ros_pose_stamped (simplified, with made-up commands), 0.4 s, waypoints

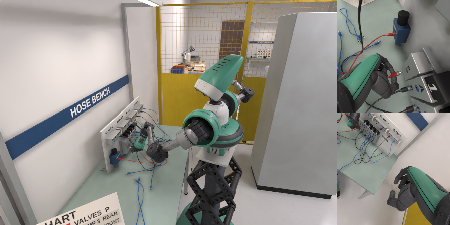R 288 -482 384, 0 0 -100, 91 42 0, 11, tips 17 29 107, 18 65 108, 7 44 74, -10 41 66, -22 39 59. L 566 152 65, 62 0 -78, 36 -89 28, 1, tips 18 -35 106, 19 -56 107, 6 -46 62, -10 -43 56, -22 -42 51. Base. Camera -275 1049 886, 46 -79 -40, -87 -50 -1
right_pose: {position: {x: 0.2878, y: -0.4817, z: 0.3839}, orientation: {x: -0.538, y: -0.843, z: -0.001, w: 0.000}}
right_gripper: {position: 0.0106}
right_thumb: {thumb_x: 0.0173, thumb_y: 0.0289, thumb_z: 0.1066}
right_index: {index_x: 0.0177, index_y: 0.0654, index_z: 0.1079}
right_middle: {middle_x: 0.0065, middle_y: 0.0436, middle_z: 0.0742}
right_ring: {ring_x: -0.0099, ring_y: 0.0405, ring_z: 0.0657}
right_little: {little_x: -0.0217, little_y: 0.0395, little_z: 0.0593}
left_pose: {position: {x: 0.5665, y: 0.1521, z: 0.0654}, orientation: {x: 0.918, y: 0.223, z: 0.319, w: 0.077}}
left_gripper: {position: 0.0007}
left_thumb: {thumb_x: 0.0176, thumb_y: -0.0353, thumb_z: 0.1056}
left_index: {index_x: 0.0185, index_y: -0.0564, index_z: 0.1073}
left_middle: {middle_x: 0.0063, middle_y: -0.0457, middle_z: 0.0620}
left_ring: {ring_x: -0.0100, ring_y: -0.0434, ring_z: 0.0555}
left_little: {little_x: -0.0221, little_y: -0.0425, little_z: 0.0506}
base: {forward: 0.0000, left: 0.0000, turn_left: 0.000}

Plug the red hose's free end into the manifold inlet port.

right_pose: {position: {x: 0.2877, y: -0.4817, z: 0.3840}, orientation: {x: -0.538, y: -0.843, z: -0.001, w: 0.000}}
right_gripper: {position: 0.0102}
right_thumb: {thumb_x: 0.0168, thumb_y: 0.0284, thumb_z: 0.1070}
right_index: {index_x: 0.0178, index_y: 0.0651, index_z: 0.1078}
right_middle: {middle_x: 0.0065, middle_y: 0.0436, middle_z: 0.0743}
right_ring: {ring_x: -0.0099, ring_y: 0.0403, ring_z: 0.0649}
right_little: {little_x: -0.0215, little_y: 0.0389, little_z: 0.0584}
left_pose: {position: {x: 0.5694, y: 0.1534, z: 0.0662}, orientation: {x: 0.918, y: 0.223, z: 0.319, w: 0.078}}
left_gripper: {position: 0.0003}
left_thumb: {thumb_x: 0.0187, thumb_y: -0.0435, thumb_z: 0.1015}
left_index: {index_x: 0.0197, index_y: -0.0483, index_z: 0.1022}
left_middle: {middle_x: 0.0063, middle_y: -0.0457, middle_z: 0.0619}
left_ring: {ring_x: -0.0102, ring_y: -0.0436, ring_z: 0.0554}
left_little: {little_x: -0.0217, little_y: -0.0426, little_z: 0.0507}
base: {forward: 0.0001, left: 0.0000, turn_left: 0.000}
